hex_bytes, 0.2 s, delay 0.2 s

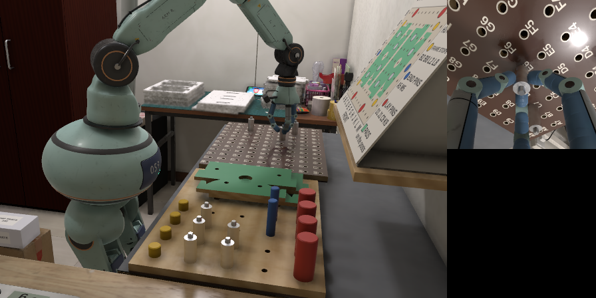R 217 373 1331, 1 100 0, -13 0 99, 19, tips 0 -17 146, 15 9 146, -15 9 146. Base. Camera 1311, 1 32 95, 100 -3 0

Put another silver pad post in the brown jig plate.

800800800800800800BEA8007E480A80E80480A7F280E809800800800
